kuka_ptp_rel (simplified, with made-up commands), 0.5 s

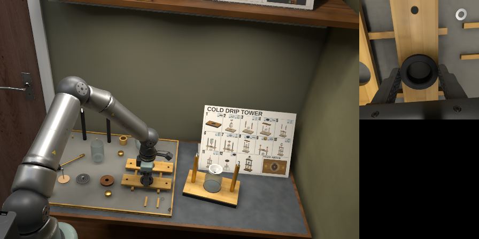R joints 3 60 -39 99 54 42 18, 493 -277 830, 0 0 -100, -100 -1 0, 55. Torso joints 586. Base. Camera -553 -370 1910, 81 -2 -59, 4 -100 8

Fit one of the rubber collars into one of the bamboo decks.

PTP_REL {A1 0.24, A2 0.56, A3 0.34, A4 -0.42, A5 0.22, A6 -0.23, A7 0.00}
GRIP(45.0)
